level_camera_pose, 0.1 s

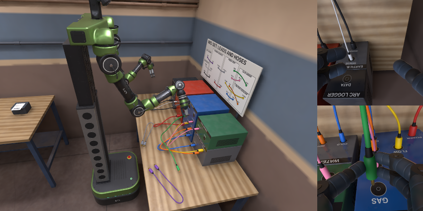R 240 779 1025, 24 97 5, -20 0 98, 11, tips 0 -14 144, 12 14 146, -12 15 146. L -21 751 1671, 34 94 0, -1 0 100, 60, tips 0 39 137, 12 -38 138, -12 -38 138. Base. Camera 1061, 2 56 83, 100 -4 0
R560695506524597505480500598011t500500500i500500500m500500500 L495688668534594500499500600060t500500500i500500500m500500500 B500500500

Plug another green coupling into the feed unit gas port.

R564697509513599503479500598000t500510496i500490496m500491497 L495688668535594500499500600060t500499500i500501500m500501500
